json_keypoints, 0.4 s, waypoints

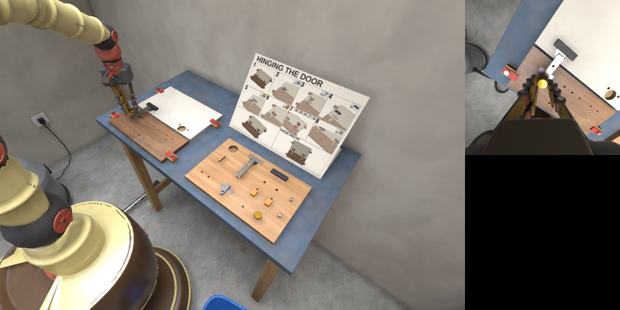R 460 298 57, 0 0 -100, 64 -77 0, 22. Base. Camera 127 -486 642, 52 40 -76, 63 -78 2
{"arm": {"points": [460.1, 298.5, 176.7, 446.6, 314.4, 56.6, 473.7, 282.0, 56.8]}, "base": [0.0, 0.0, 0.000]}

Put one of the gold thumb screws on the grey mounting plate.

{"arm": {"points": [459.2, 297.4, 169.2, 453.5, 305.3, 49.2, 466.2, 289.9, 49.3]}, "base": [0.3, 0.1, 0.000]}
